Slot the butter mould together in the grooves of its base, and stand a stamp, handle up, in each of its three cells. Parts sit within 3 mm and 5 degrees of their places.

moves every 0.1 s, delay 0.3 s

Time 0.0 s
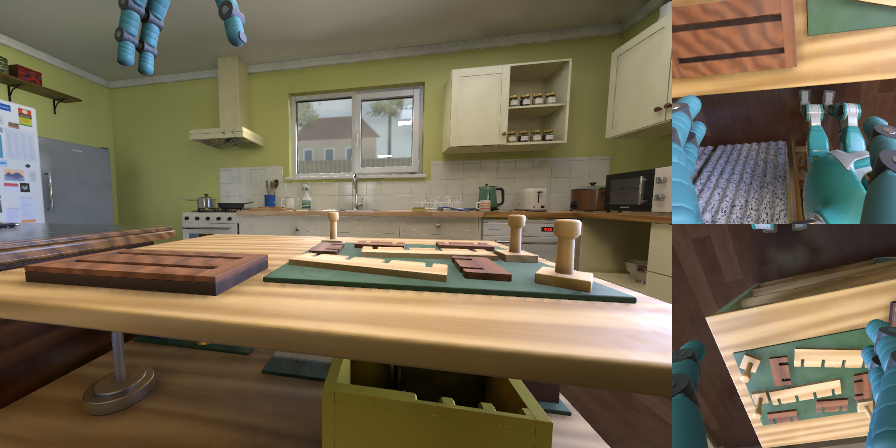C504 R522449290500600500406500534126t500425646i512574647m488574647e583426265 L451455326500600500594500467126t500575645i512426647m488426647e391431298 E520504

hold
B501501504
B505505514
B511511529
B516516543
B519520554
B522524563
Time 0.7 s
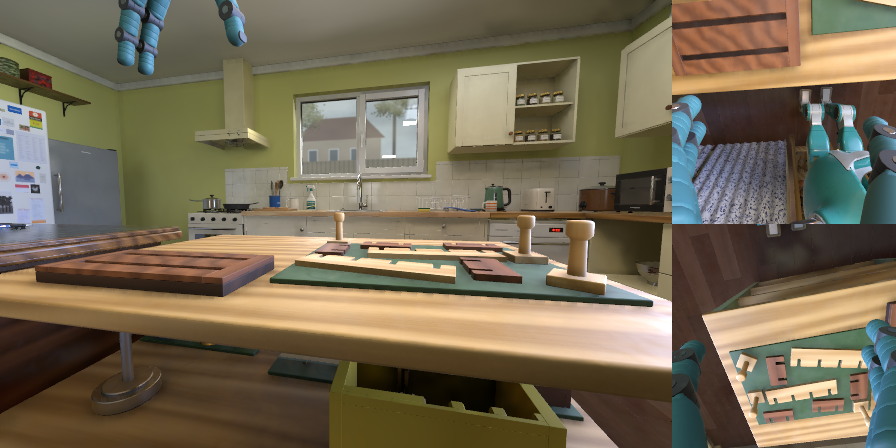C504 R522449290500600500406500534126t500425646i512574647m488574647e583426264 L451454326500600500594500467126t500575645i512426647m488426647e392431299 E519504

B525526570
B526527574
B526528574
B524527572
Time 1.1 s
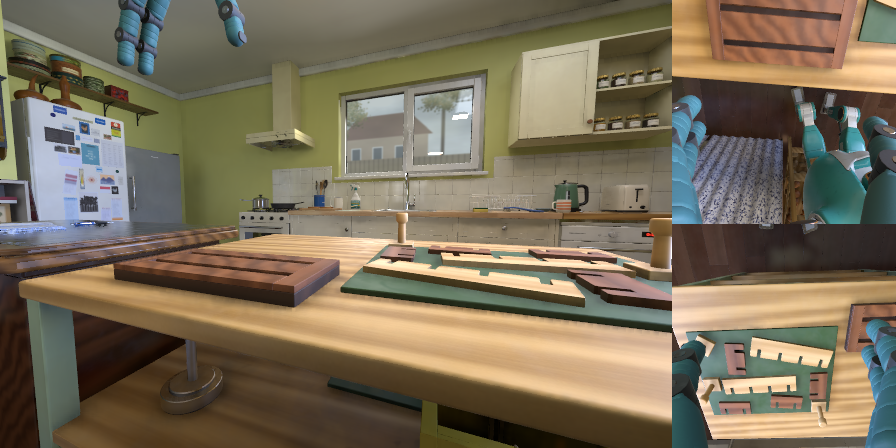C504 R522449290500600500406500534126t500425646i512574647m488574647e585426261 L451454326500600500594500467126t500575645i512426647m488426647e394431299 E519504

B523525567
B520522558
B517517547
B512512535
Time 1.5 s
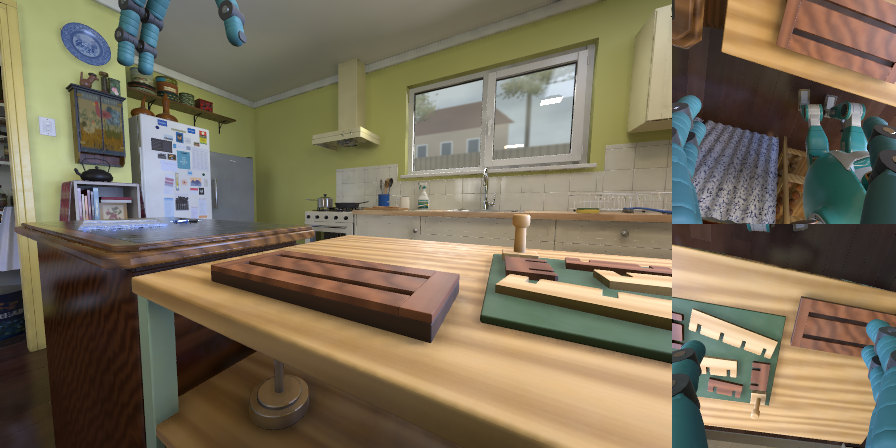C504 R522449290500600500406500534126t500425646i512574647m488574647e585426260 L451455326500600500594500467126t500575645i512426647m488426647e395431298 E520504

B507507522
hold
hold
hold
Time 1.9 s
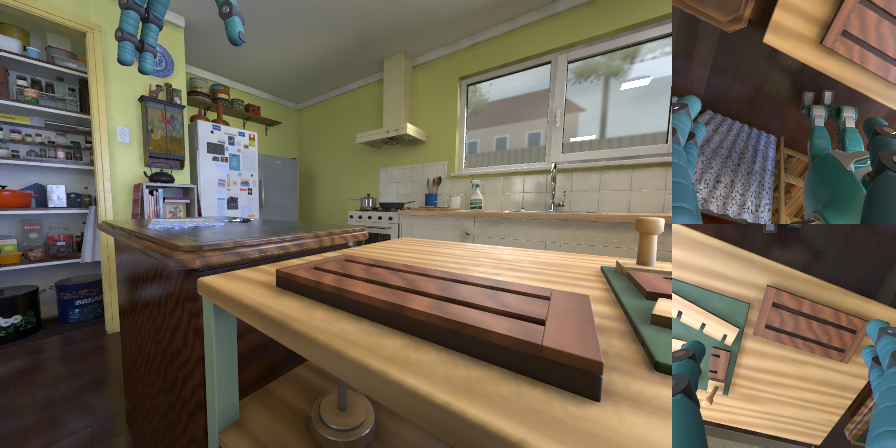C504 R522449290500600500406500534126t500425646i512574647m488574647e583426264 L451455326500600500594500467126t500575645i512426647m488426647e392431297 E520504

hold
hold
hold
hold
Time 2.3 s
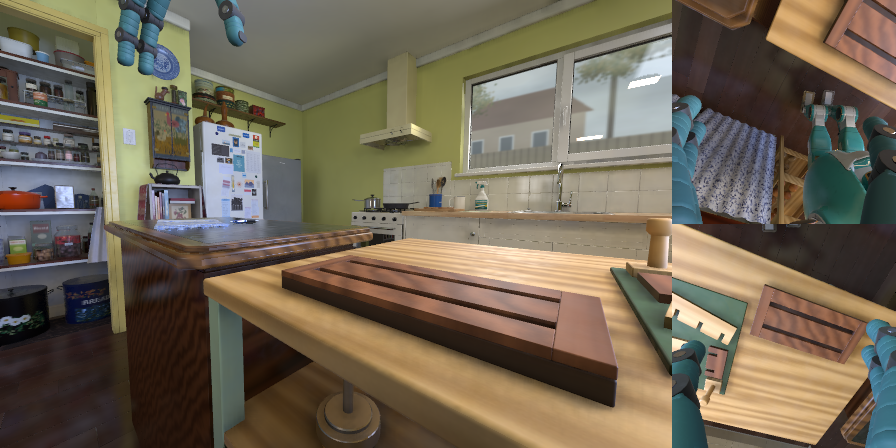C504 R522449290500600500406500534126t500425646i512574647m488574647e582426265 L451454326500600500594500467126t500575645i512426647m488426647e391431298 E520504

hold
E488500
E462500
E429500
E400500
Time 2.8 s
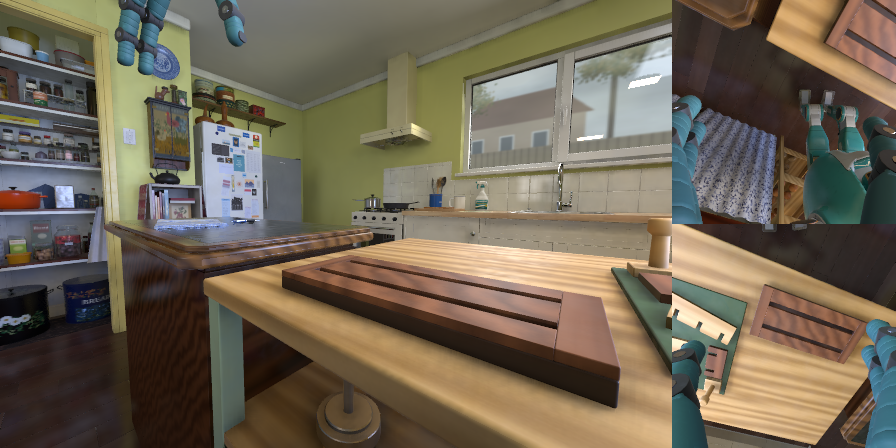C504 R522449290500600500406500534126t500425646i512574647m488574647e583426265 L451455326500600500594500467126t500575645i512426647m488426647e391431298 E519504

E384500
E387500
E408500
E442500
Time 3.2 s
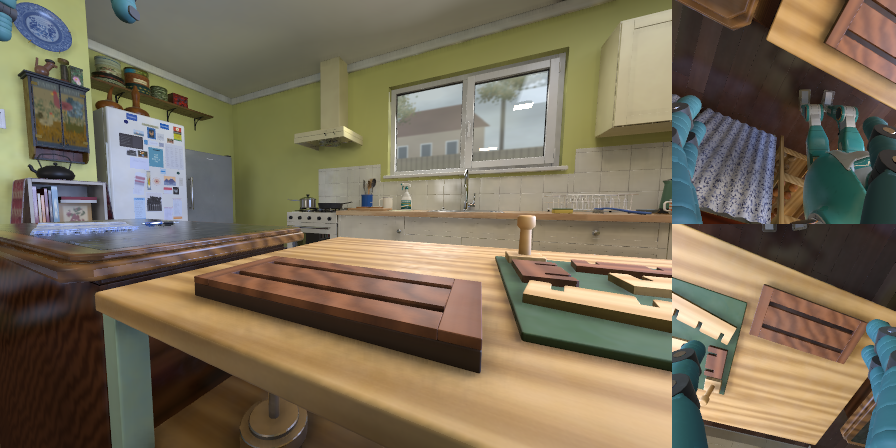C504 R506449295500600500401500510126t500425646i512574647m488574647e571426285 L429455313500600500600500490126t500575645i512426647m488426647e377431271 E506504

hold
hold
hold
hold
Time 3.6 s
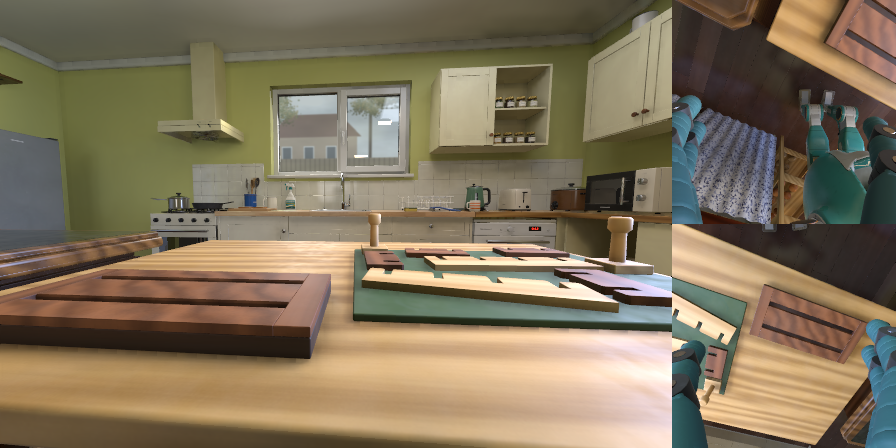C504 R476449293500600500405500467126t500425646i512574647m488574647e539426312 L398455277500600500594500533126t500575645i512426647m488426647e370431218 E481504

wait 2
R508513507500513500500t500504500i500496500m500496500e520495500 L507501504501500496500t500496500i500504500m500504500
R517526515500526500500t500512500i500488500m500488500e538492499 L513502509503500492500t500488500i500512500m500512500
R524533521500535500500e543498501 L519504513504500490500t500488500i500512500m500512500
R526537523500538500500t500510499i500490499m500490499e540509505 L521505515505500488500t500490500i500511500m500511500
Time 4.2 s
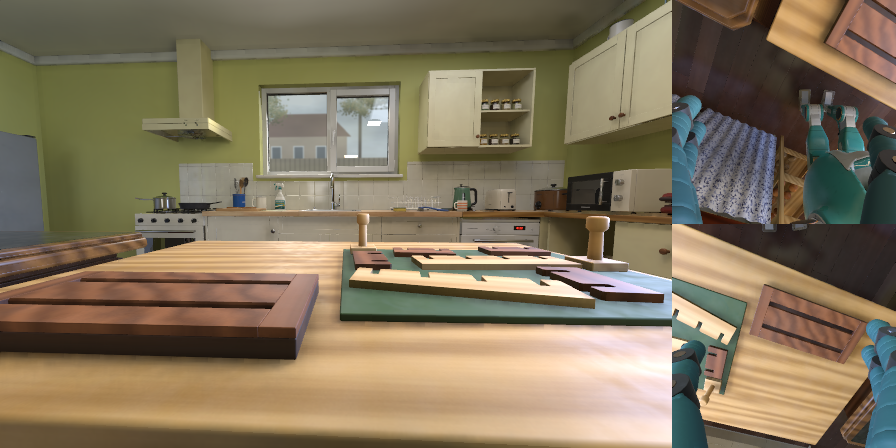C504 R475449293500600500406500465126t500425646i512574647m488574647e537426313 L397455275500600500594500535126t500575645i512426647m488426647e370431215 E480504

R526538524500540500500t500507499i500490499m500490499e538514506 L523504516505500486500t500493500i500511500m500511500
R527538524500540500500t500506500i500489500m500489500e537514504 L523505516505500486500t500494500i500511500m500511500
R527537523500540500500t500506500i500495500m500495500e536513501 L524505516506500486500t500495500i500511500m500511500
R527537522500540500500t500506500i500495500m500495500e534514500 L525505516506500486500t500494500i500511500m500511500
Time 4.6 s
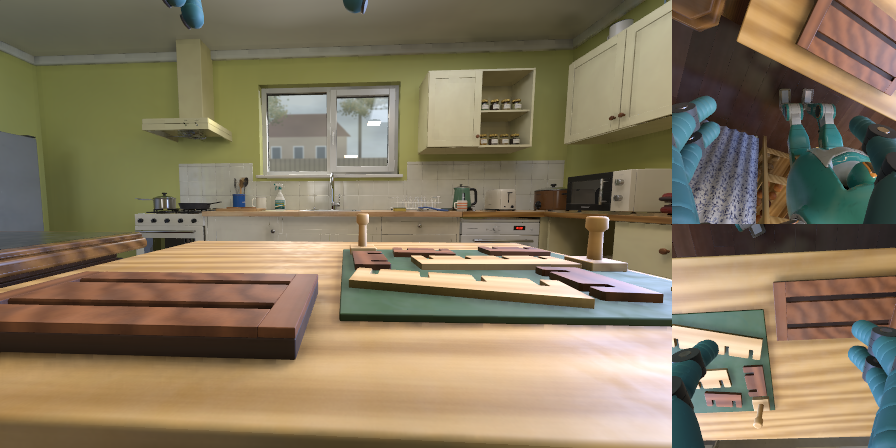C504 R483462301500600500401500512106t500437646i512561647m488561647e554426313 L405456280514599505593485535106t500563646i512439647m488439647e369432216 E479504

R526537521500539500500t500500501e530514499 L524505516505500486500t500493500i500511500m500511500
R524537522500539500500t500510501i500487500m500487500e528517500 L524505516505500486500t500492500i500511500m500511500
R525538523500540500500t500503500i500499500m500499500 L524506515505500485500t500491500i500512500m500512500
R527538524500540500500i500498500m500498500 L524506515506500486500t500491500i500512500m500512500
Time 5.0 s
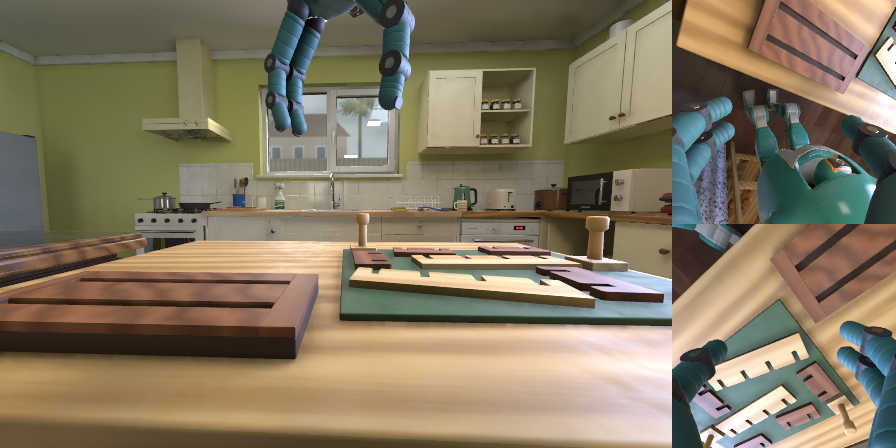C504 R495479311500600500425500566090t500445645i512552647m488552647e569432314 L416458287534593513587464533087t500556646i512452647m488452647e369434217 E479504

R527539524500540500500t500499499i500505500m500505500 L523505515506500486500t500491500i500512500m500512500
R526539522500538500500 L523504515505500487500t500491500i500505500m500505500
R522537519500533500500 L519504513504500489500t500489500i500505500m500505500
R517532514501526500500 L514504509503500491500t500488500
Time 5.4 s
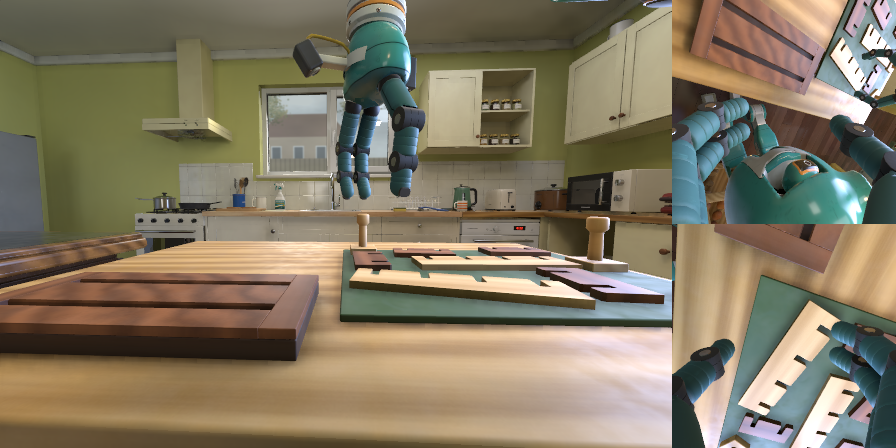C504 R506495321500600500474500597080t500449646i512547647m488547647e580439314 L427460294552583519578444529063t500546646i512465647m488465647e368437218 E479504

R509519508501515500500 L508502504502500495500t500497499i500505499m500505499
Lt500487496i500511497m500511497
L500500500t500496499i500502499m500502499
Lt500488497i500506498m500506498
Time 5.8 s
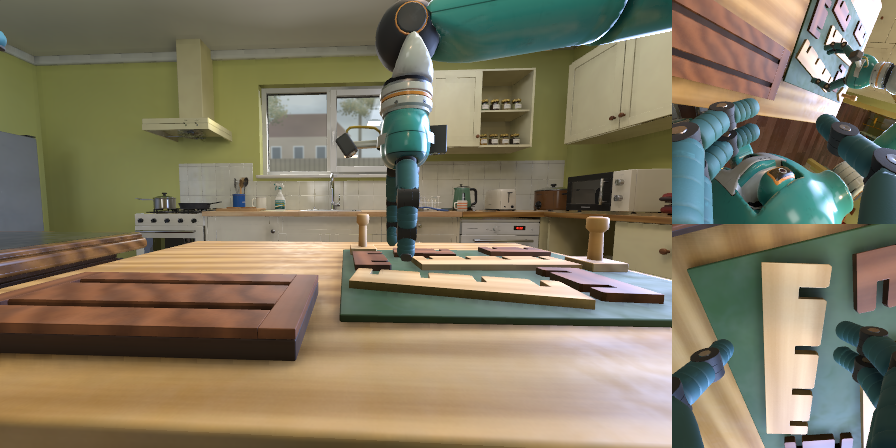C504 R515511329500600500523500597083t500449645i512549647m488549647e588446312 L435462299565572524567431525044t500533646i512473647m488473647e367440220 E479504

R500501500 Lt500502501i500494501m500494501
R498505501
R497511502501499499500 Lt500505502
R498514502e495501503
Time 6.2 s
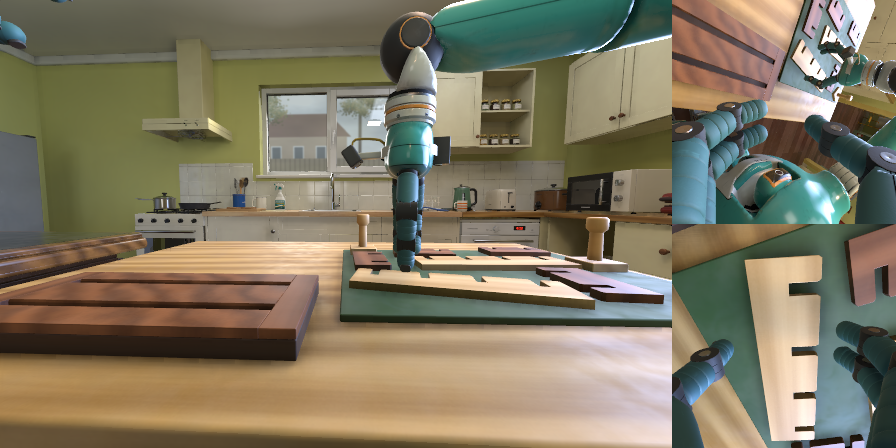C504 R516513329500600500527500596083t500449645i512550647m488550647e589447312 L436462300566571525566429525029t500525644i512479645m488479645e367440220 E479504

R499514501
R499511500
R500509500
R500507500
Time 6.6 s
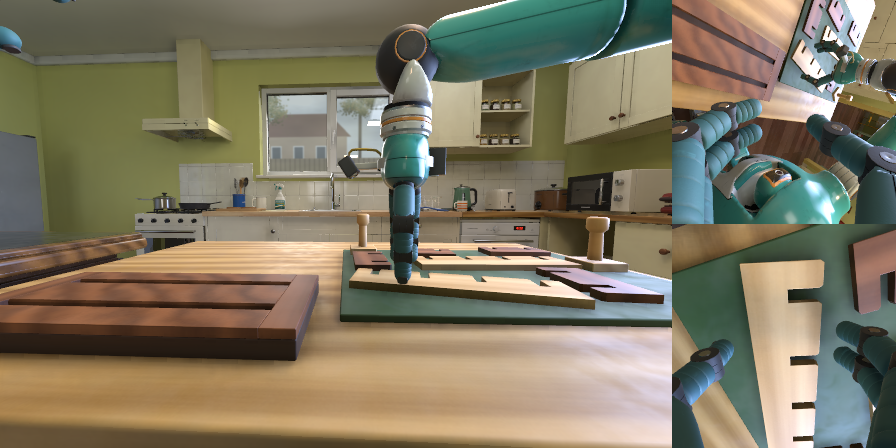C504 R515516330501600501526499596083t500449645i512550647m488550647e587447313 L436462300566571525566429525036t500527645i512474646m488474646e367440220 E479504

R500505500
R500503500
hold
hold
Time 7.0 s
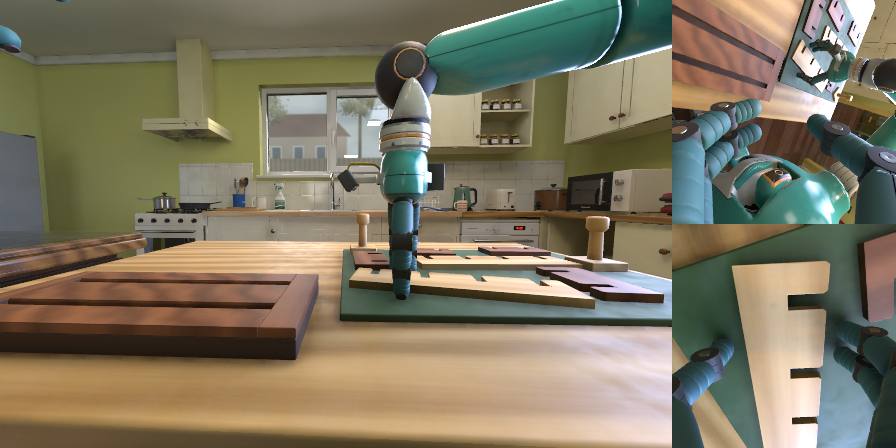C504 R515520330500600501526499596083t500449645i512550646m488550647e587448314 L436462300566571525566429525037t500528645i512474646m488474646e367440220 E479504

Rt500510500i500491500m500491500
Rt500514500i500488500m500488500
Ri500488500m500488500
Ri500489500m500489500
Rt500504500i500495500m500495500
Rt500504500i500495500m500495500
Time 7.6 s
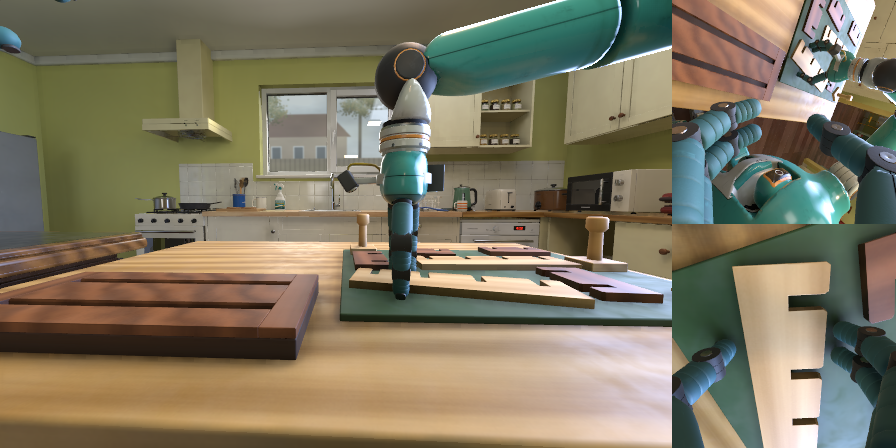C504 R515520330500600501526499596074t500453645i512545646m488545646e587448314 L436462300566571525566429525037t500528645i512474646m488474646e367440220 E479504

Rt500507500
Rt500521496i500485498m500485498
Rt500534491i500476495m500476495
Rt500535489i500473494m500473494
Rt500535489i500472493m500472493
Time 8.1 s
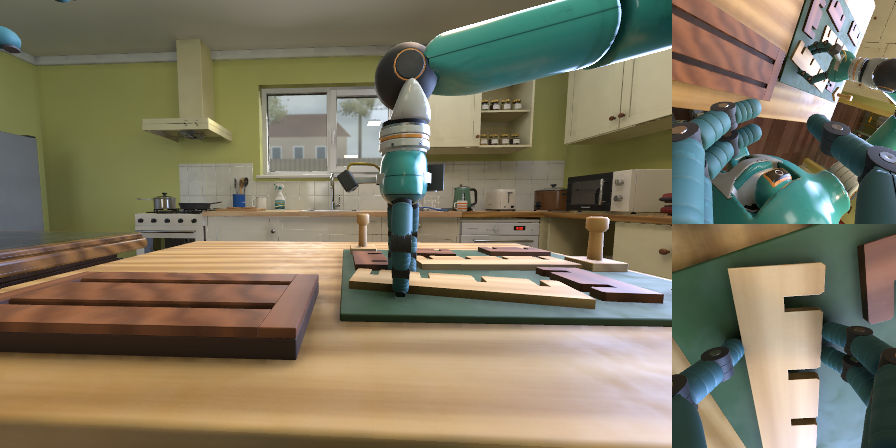C504 R515520330500600501526499596062t500459645i512538646m488538646e587448314 L436462300566571525566429525037t500528645i512474646m488474646e367440220 E479504

Rt500533490
Rt500531491i500474494m500474494
Rt500530492m500475495
Rt500529493i500476495m500476495
R501499499t500528493 L502500502
R501490499 L504501504
R497479497500493503500i500477495m500477495 L507501506
R489473494498481507500 L508501508
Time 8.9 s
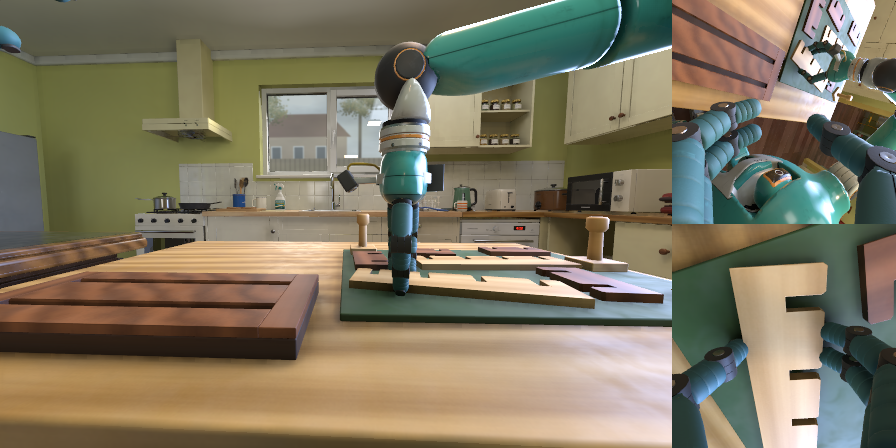C504 R515520330500600501526499596057t500462645i512537646m488537646e587448314 L436462300566571525566429525037t500528645i512474646m488474646e367440220 E479504

R483473491498472509500 L510502509
R480476490499468511500 L511503511
R479479489500466513500e503497497 L512502512e506495512
R480481489501465514500 L513501512
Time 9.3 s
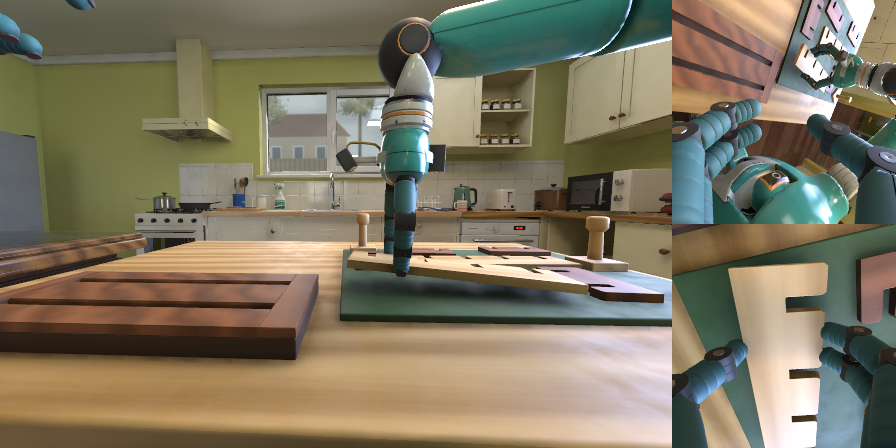C504 R513513329495600500514501599057t500462645i512537646m488537646e588447313 L439462302566571525566429525037t500528645i512474646m488474646e368440223 E479504

R480481489503466514500 L513501512
R480482490504467515500 L513503511
R480483490505467515500 L512504511
R480483490507467516500 L512504512
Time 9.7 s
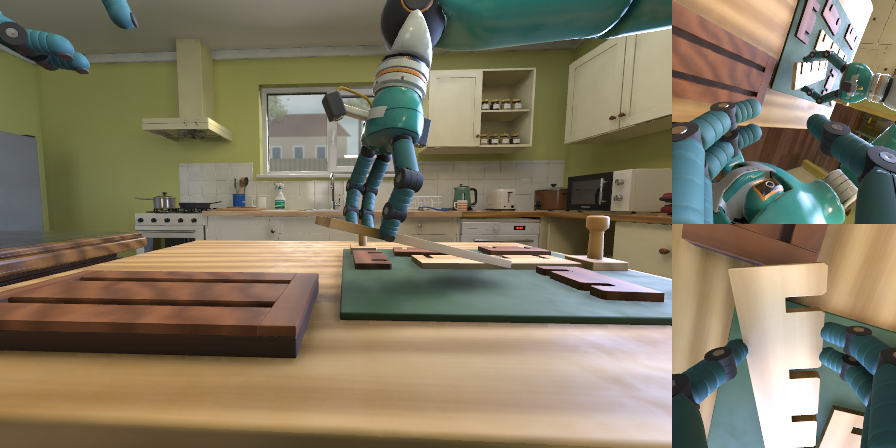C504 R504503324479598494465498594057t500462645i512537646m488537646e589445312 L444462307566571524566429525037t500528645i512474646m488474646e370438229 E479504

R480483489509468517500e502503500 L513505511
R481484489510469517500e501502500 L514506510
R481483489512470518500e501503500 L513507509
R480483489513470518500 L512508508
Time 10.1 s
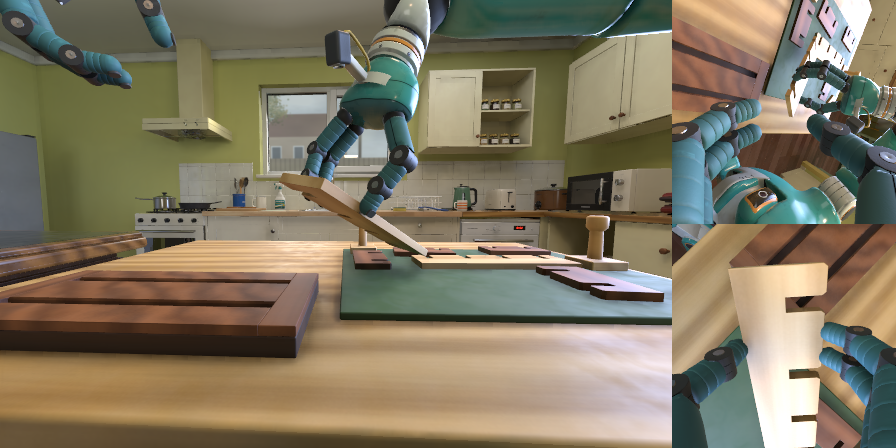C504 R495496319462592487427480565057t500462645i512537646m488537646e590447312 L449464312566571524566430525037t500528645i512474646m488474646e373437235 E479504

R480482489514471519500 L511508506
R480484489515473519500 L509508504
R481486490515476518500 L508507503
R483487491514480515500 L506506503
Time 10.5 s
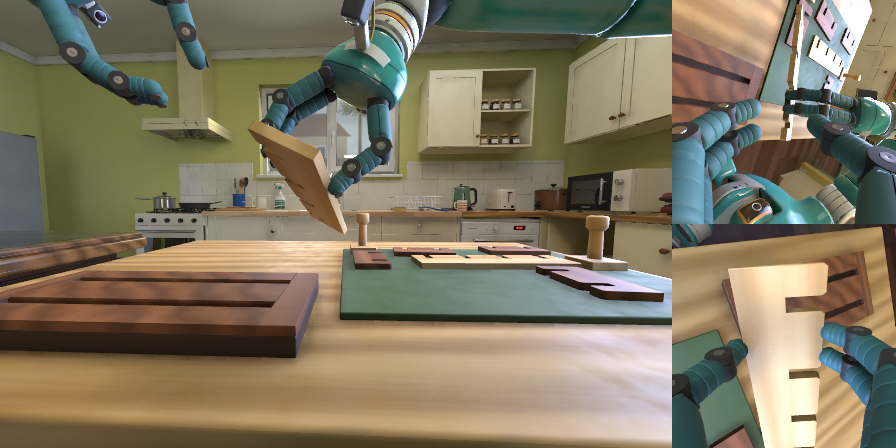C504 R486488314447582481416451522057t500462645i512537646m488537646e590449312 L455467316566571524566430525037t500528645i512474646m488474646e375438240 E479504

R489491494510486511500 L503505502
R495496497
hold
hold
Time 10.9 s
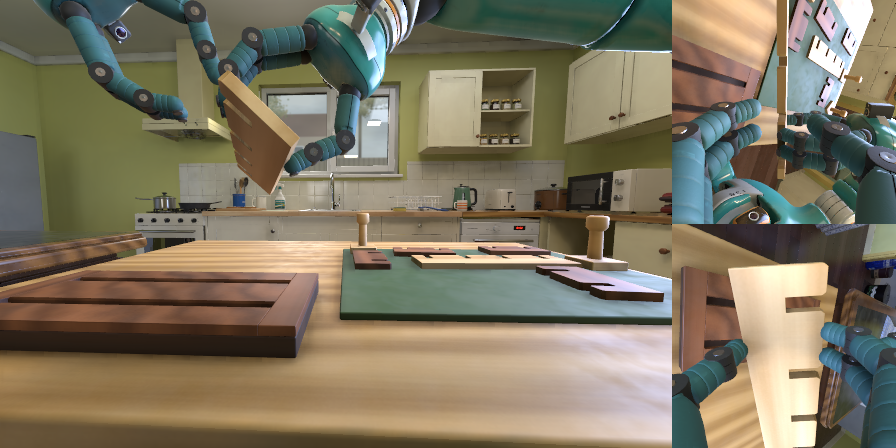C504 R478481310435572476431430481057t500462645i512537646m488537646e589453314 L458470318566571525566430525037t500528645i512474646m488474646e376438243 E479504

hold
L503506502499498499500t500495500i500504500m500504500
L506512505498496498500
L510516506t500495500
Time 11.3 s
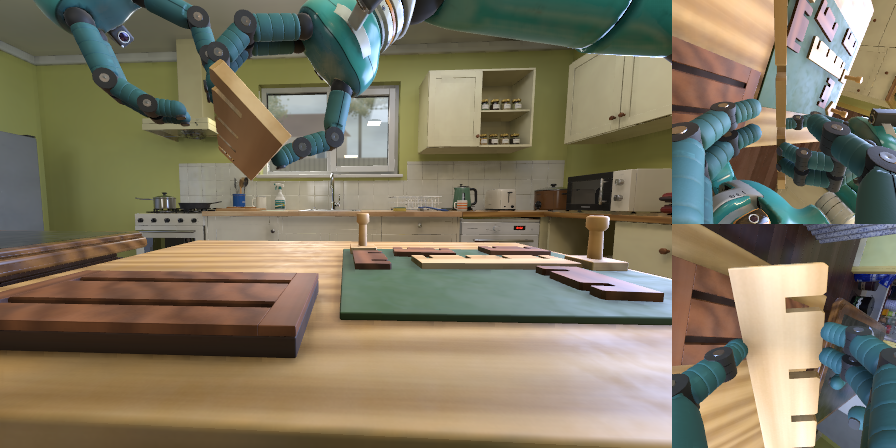C504 R476480309433570475435428475057t500462645i512537646m488537646e588453314 L459470318566571525566429525037t500528645i512474646m488474646e376438243 E479504

L513516506499498500500t500495500i500504500m500504500
L512513505500499500500t500495500i500504500m500504500
L508508503t500495500e504498505
L503504502t500495500i500504500m500504500
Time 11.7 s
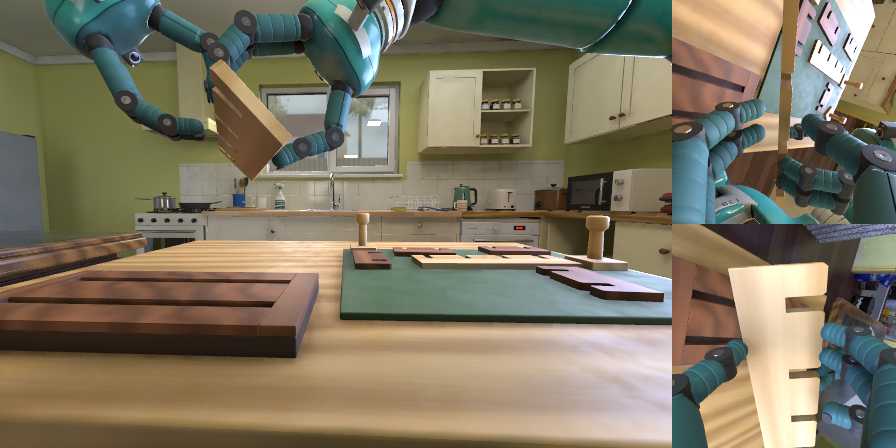C504 R476480309433570475435428475057t500462645i512537646m488537646e589453314 L462476320566570526564429529028t500522645i512477646m488477646e377440245 E479504

Lt500495500i500504500m500504500
L500501500t500495500
Lt500495500i500504500m500504500
Lt500495500i500504500m500504500
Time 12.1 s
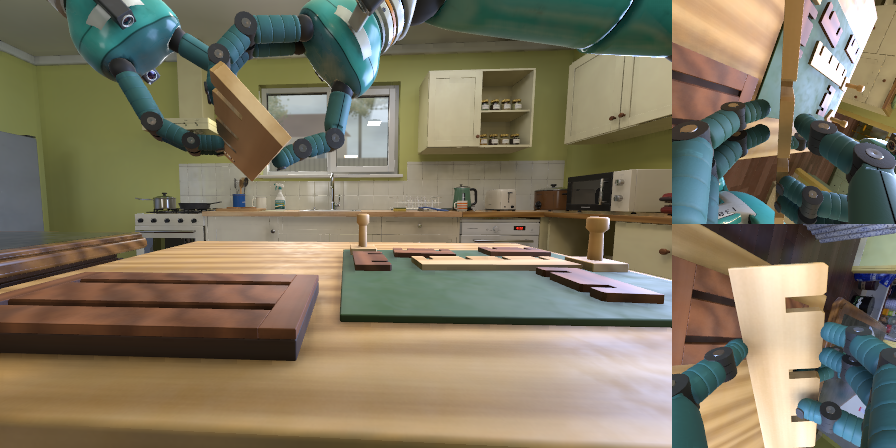C504 R477481309433570475435428475057t500462645i512537646m488537646e589453314 L465479321566570526564429529019t500517645i512481646m488481646e379440248 E479504

Lt500495500
Lt500501500i500504501m500504501
Li500499500m500504500
Lt500487494i500508497m500508497
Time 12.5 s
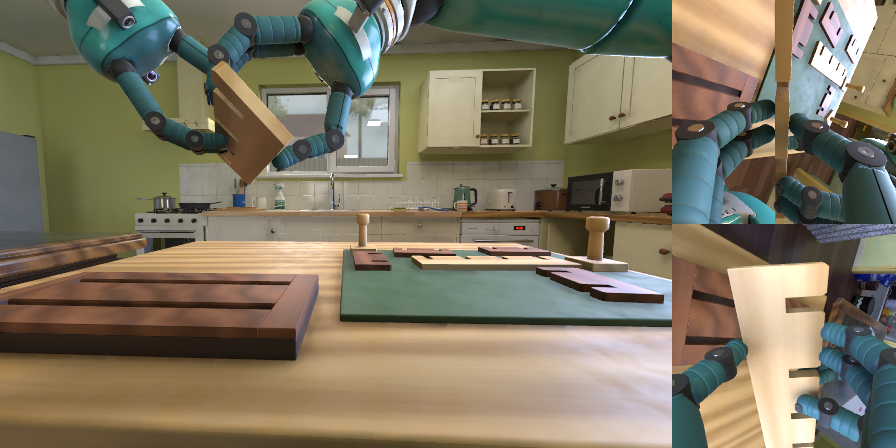C504 R476481309433570475435428475057t500462645i512537646m488537646e589454314 L465479321566570526564429529008t500511646i512486646m488486646e379440248 E479504

Lt500474486i500517492m500515492
Rt500521496i500483497m500483497 Lt500467479i500523488m500522488
R500501500t500507499i500494499m500494499 Lt500469480i500524488
R499501500t500499500i500501500m500501500 L499501500m500523488
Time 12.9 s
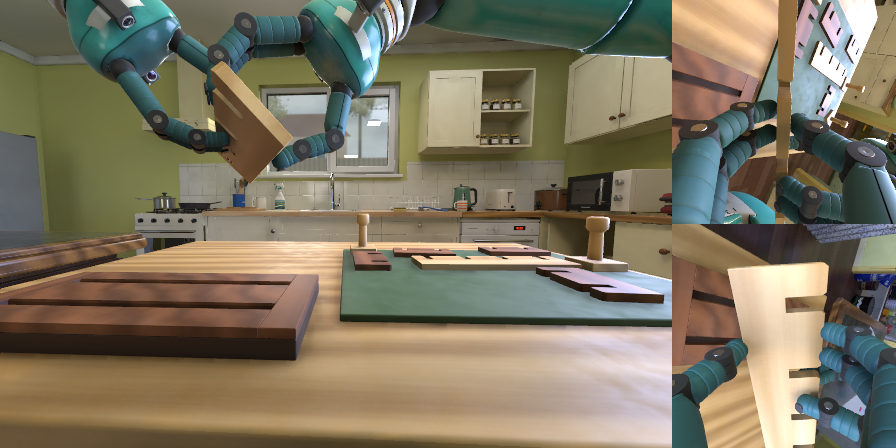C504 R476481309433570475435428475057t500462645i512537646m488537646e589454314 L465479321566570526564429529005t500510645i512487646m488488646e379440248 E479504

Rt500498500i500502500m500502500
R502499501t500497500i500503500m500503500 L499501500
R514492506499502499500t500497500i500504500m500504500
R528486512496505496500t500489500i500511500m500511500 L500501500499499501500
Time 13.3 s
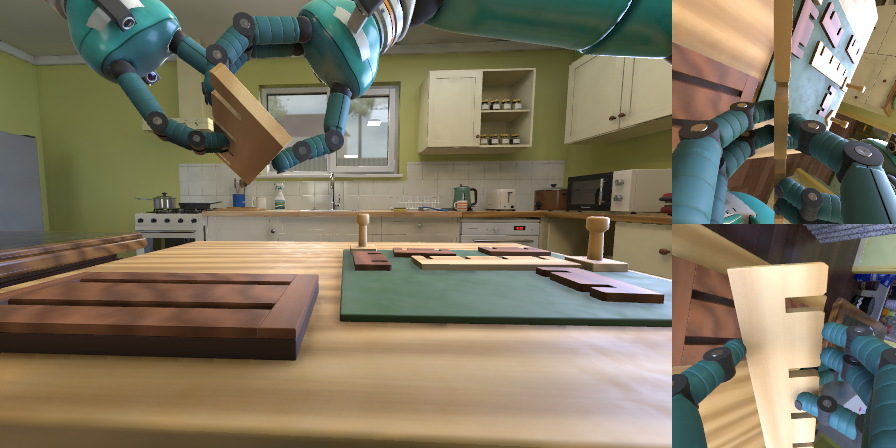C504 R476481309433570475435428475061t500460645i512538646m488538647e588454314 L465479321566570526564429529003t500508645i512488646m488488646e379440248 E479504

R540494518491513489500t500491500e522491483 L498504499492493504500
R546509524487521483500e521490482 L494509499484486508500
R546516526485525480500 L492512500479481511500
R544518527486526480500 L491514501478479513500
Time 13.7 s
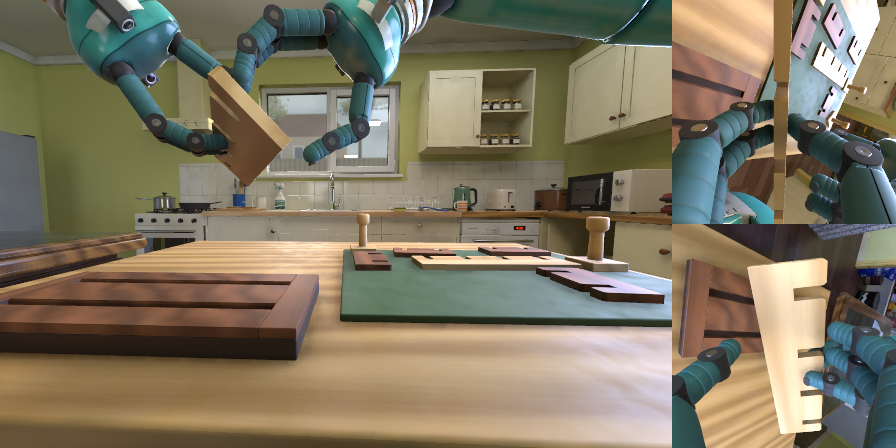C504 R482478312434571475432429479070t500456645i512543647m488543647e593453312 L464480321566571526564429530003t500508645i512488646m488488646e379440248 E480504

R544519527487528480500 L489516501479477514500
R545519526489529481500 L489515501481475515500
R545519525491529481500 L490515501483474516500
R545520526492530482500 L491516500484474517500
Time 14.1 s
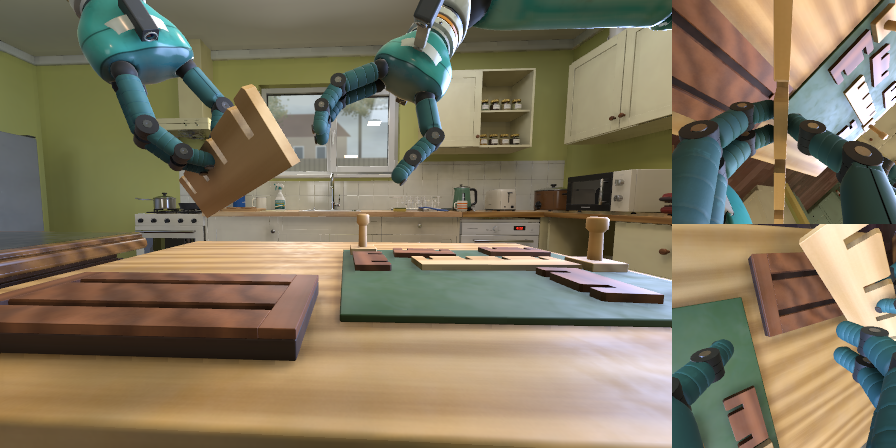C504 R504485324449584481415453524083t500449645i512550646m488550647e600450305 L460486321545587517560456567003t500508645i512488646m488488646e386432251 E479504

R543521527493531483500 L491517500486473518500e535485515
R542522526495532483500 L491519501488473518500t500471482i500524488e536488515
R543521526497532483500 L493521500491477516500
R544520527498532484500 L494522500494482513500
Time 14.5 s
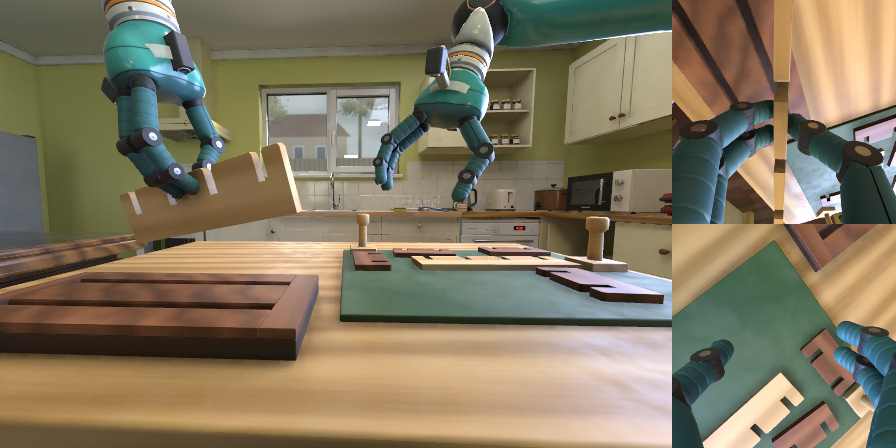C504 R524493336466593488426482565083t500449645i512550646m488550647e605450301 L455494321518598506535488593003t500508645i512488646m488488646e398426257 E479504

R543522525499533485500e503498496 L496514500497490507500
R542523522501532486500e503498496 L499506500
R536521519502528488500e502503499
R528520516502522491500
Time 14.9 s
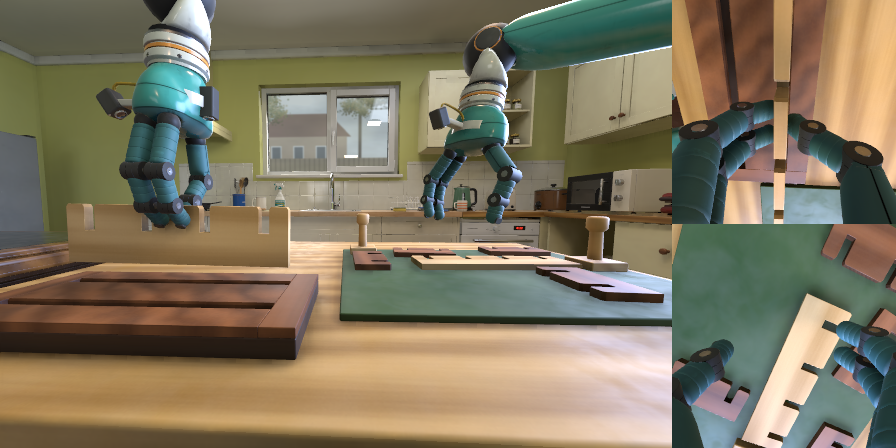C504 R543503347485599494463500593083t500449645i512550646m488550647e606451300 L451502321497600496505504600003t500508645i512488646m488488646e411423264 E479504

R514513510502512495500
R504505503
hold
Lm500524487
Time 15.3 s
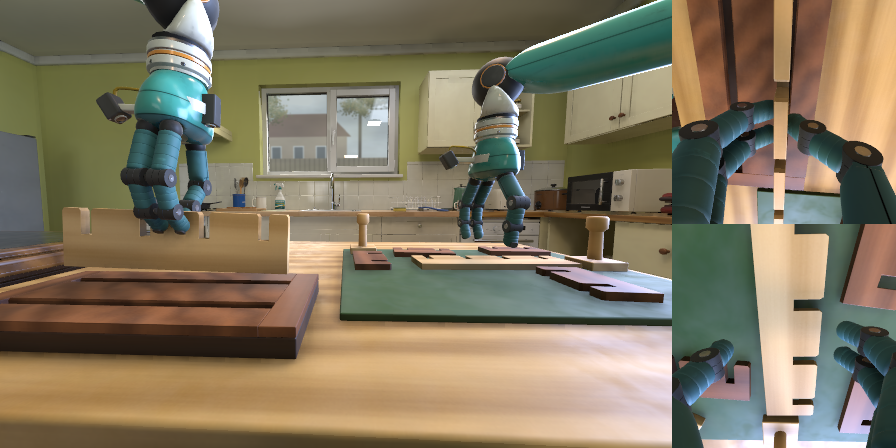C504 R557511355499600499500501600083t500449645i512550646m488550647e607451299 L451503321496600496504504600003t500508645i512488646m488488646e412423265 E479504

R500500500
R501505501501500499500 L500503500501502500500
R501510502 L499507500501503500500
R501513502501500500500 L499508500
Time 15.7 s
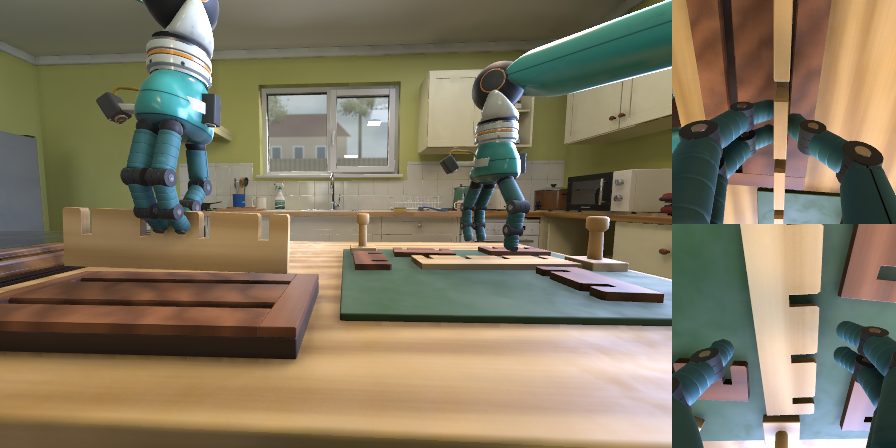C504 R558512355500600500501500600083t500449645i512550646m488550647e607452299 L451503321496600496504504600003t500508645i512488646m488488646e412423265 E479504

R500514501 L500507500
R501513500 L502504500
R501510500 L503502500
R500507500 L502503500500500499500
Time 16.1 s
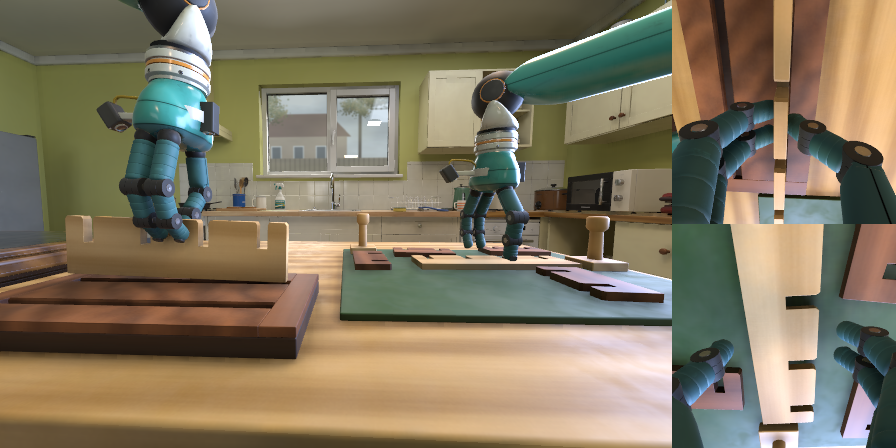C504 R558516356500600501501499600083t500449645i512550646m488550647e607452299 L451506321496600497507503600003t500508645i512488646m488488646e411424265 E479504

R500506500 L500505500500500498500
L499506500500500498500
L499505500500500498500
hold
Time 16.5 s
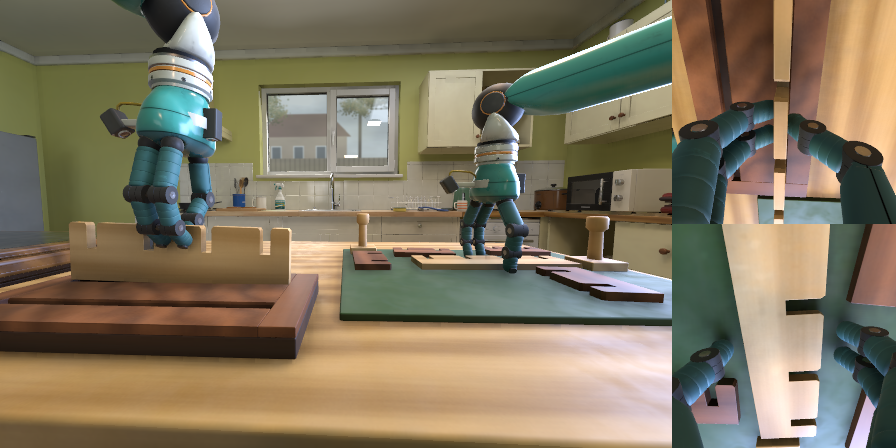C504 R558520356500600501501499600083t500449645i512550646m488550647e607453300 L452507321497600497507503600003t500508645i512488646m488488646e411425266 E479504

Rt500499501
hold
hold
Rt500505500i500495500m500496500 Lt500478488i500519492m500519491
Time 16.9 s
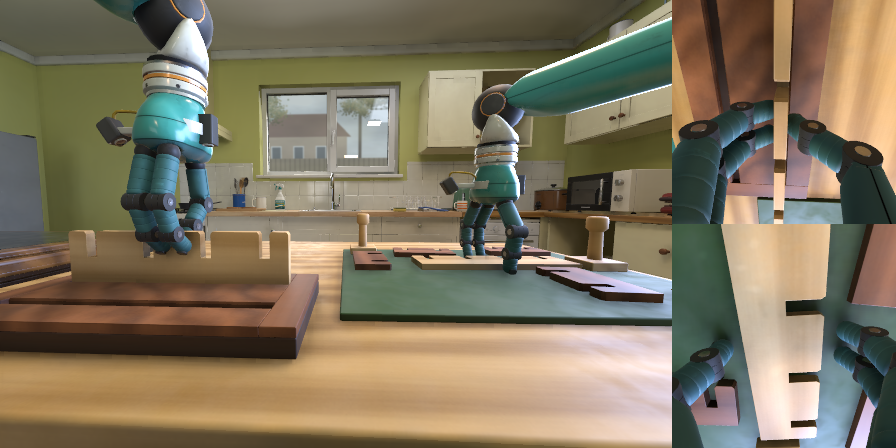C504 R558520356500600502501498600083t500449645i512550646m488550647e607453300 L451509321499600497507503600003t500508645i512488646m488488646e410426266 E479504

Rt500512500i500488500m500488500 Lt500492497i500507498m500507498
Ri500488500m500488500 Lt500501500i500499500m500499500
Rt500511500i500488500m500488500 Lt500502500i500498500m500498500
Rt500508500i500495500m500495500 Lt500503500i500497500m500497500
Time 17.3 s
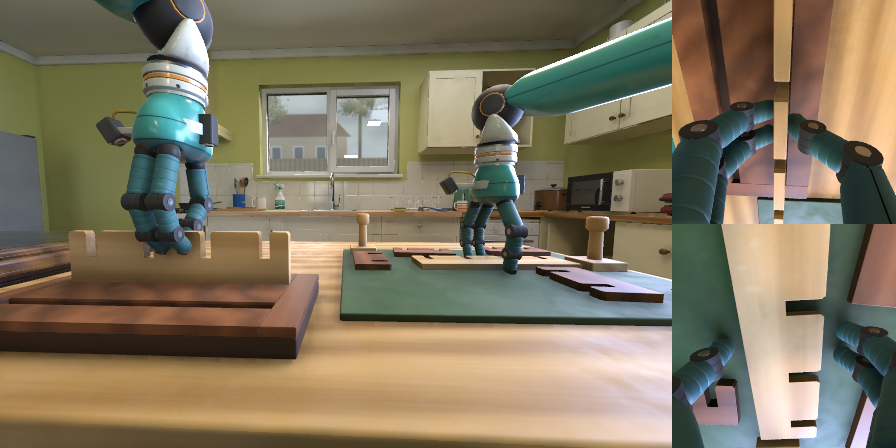C504 R558520356500600501501499600081t500450646i512548646m488549646e607453300 L451509321499600497507503600004t500509645i512487646m488488646e410426266 E479504

Rt500507500i500501500m500495500 Lt500503500i500496500m500496500
Rt500499500i500499500m500499500 Lt500515500i500488500m500488500
Rt500513499i500490499m500490499 Lt500515500
Rt500526494i500479496m500480496 Li500492500
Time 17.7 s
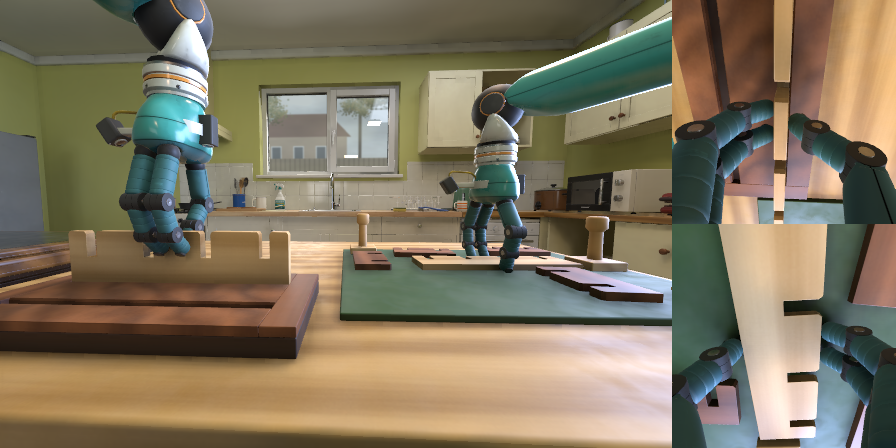C504 R558520356500600501501499600062t500458646i512537646m488537647e607453300 L451509321499600497507503600010t500512645i512485646m488485646e410426266 E479504

Rt500537489i500473493m500473493
hold
Ri500474493m500473493
Rt500533491i500475494m500475494
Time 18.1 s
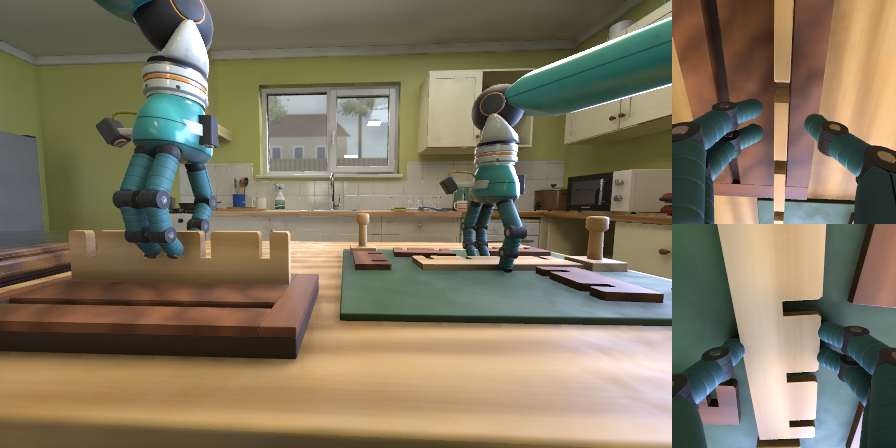C504 R558520356500600501501499600058t500459645i512535646m488535646e607453300 L451509321499600497507503600035t500526645i512474646m488475646e410426266 E479504

Rt500531492i500476495m500476495
Rt500530493i500477495m500477495
R501501500t500528493i500478495m500478495 L500498500
R500493500 L500488501500501499500
R497484500500498501500i500479495 L500476503501504497500
R484475496499487505500m500479495 L501469507503511493500
R469471492498476509500 L502469510506517489500
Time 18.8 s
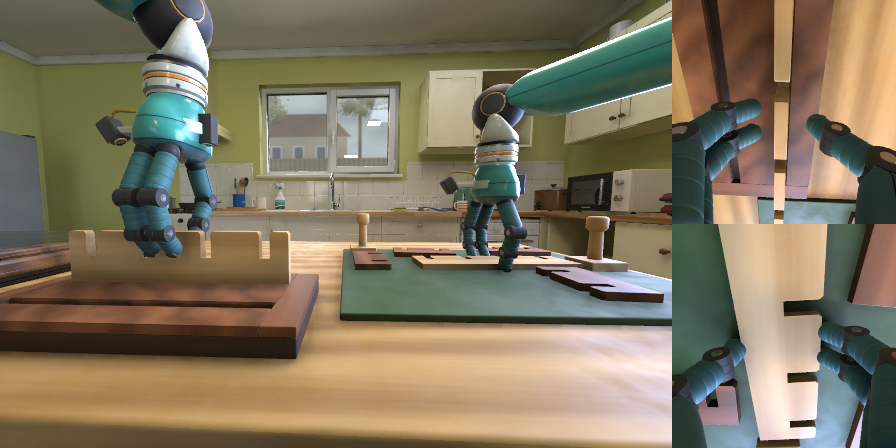C504 R558520356500600501501499600057t500460645i512535646m488535646e608453300 L451508321499600497507503600036t500527645i512474646m488474646e410426266 E479504

R458472491498469512500 L502472513507520487500e484502492
R454475491499466514500 L502474514508520487500
R454478490501466515500 L503476514510520488500
R454480488502466516500e489497509 L503478514511520488500
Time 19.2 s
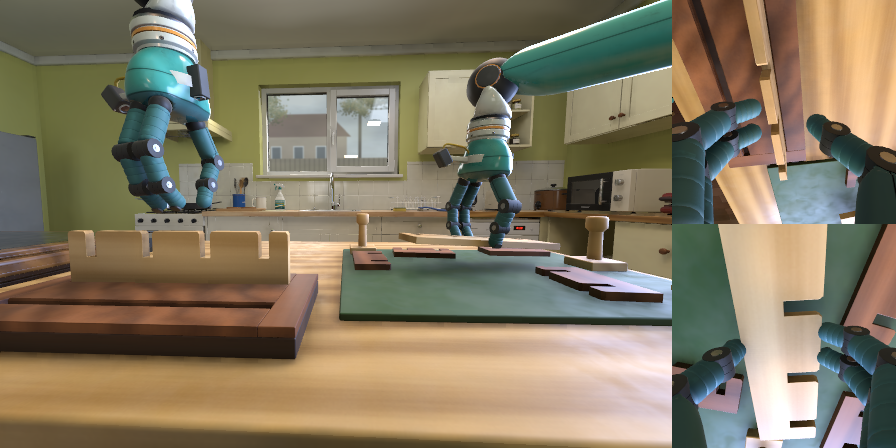C504 R549509354491600499478499597057t500460645i512535646m488535646e607452300 L452495324511599502525495597036t500527645i512474646m488474646e405425262 E479504

R454480487504466517500 L504478514512520488500
R455479488506467517500 L504479513512519489500
R455479489507468518500 L504479514513518489500
R456479490509469519500 L505479515514518489500
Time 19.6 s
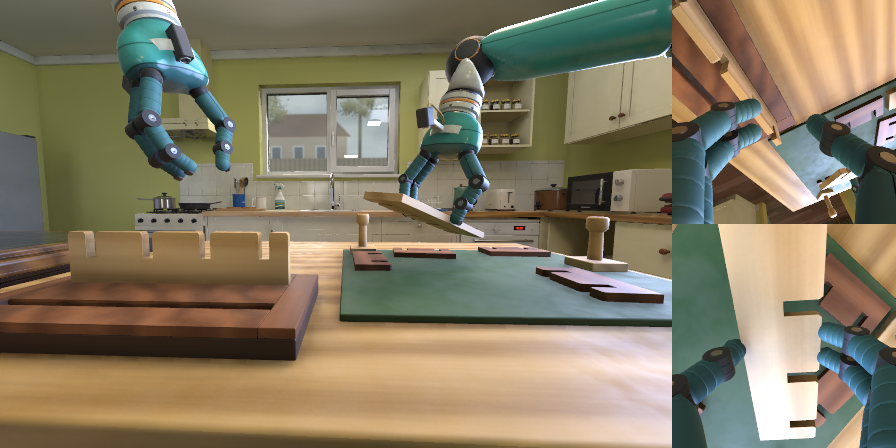C504 R529500349472595491434488574057t500460645i512535646m488535646e602451304 L454485331531595510550475583036t500527645i512474646m488474646e399428260 E479504

R455479491511470519500 L505481514515518490500
R454480491512471519500 L506482514517517491500
R453481490513472520500e482506513 L507483516517516491500
R454482490514473520500e482505512 L509487517517515491500
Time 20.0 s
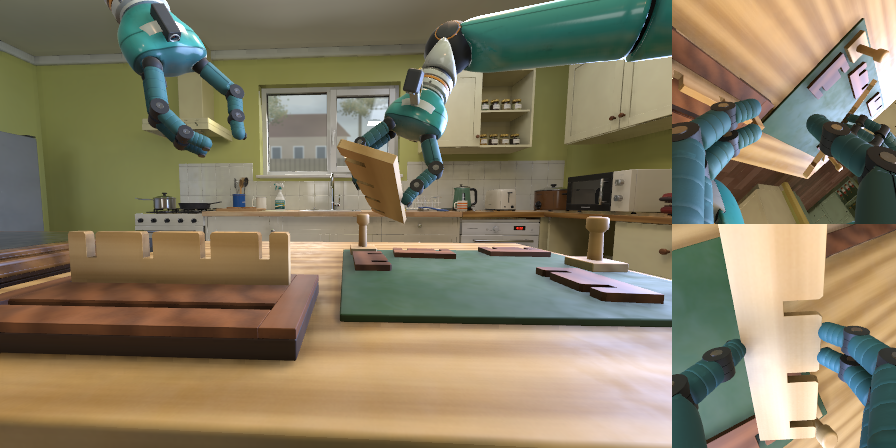C504 R509491344453587484415460533057t500460645i512535646m488535646e597453309 L457476337549586517564452560036t500527645i512474646m488474646e395433260 E479504

R461485491513477518500 L513499515513511493500
R469488493511483515500 L515507511508506496500
R482494495506491509500 L511508506
hold
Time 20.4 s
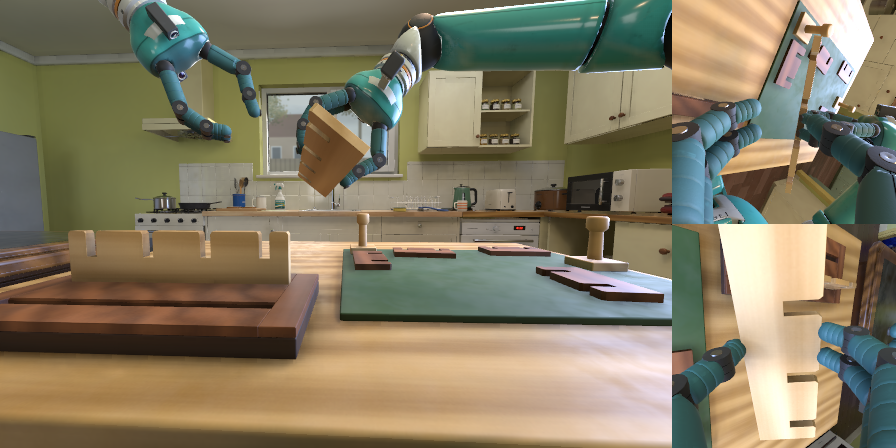C504 R489483339438575477425435489057t500460645i512535646m488535646e589455315 L460469344564573524567432530036t500527645i512474646m488474646e393439262 E479504

hold
R501500500500500500500 L500501499
hold
hold
